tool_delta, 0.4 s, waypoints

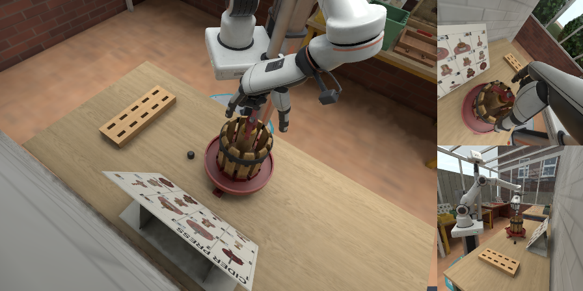R 141 480 396, 7 100 -3, -94 8 32, 90, tips 21 -10 176, 21 141 178, 9 62 105, -14 57 93, -30 56 83. Base. Camera 783, 7 84 54, 100 -8 0

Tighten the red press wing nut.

R500478489524499500509t501494499i500507498m500500500r500500500l500499502 B500500500
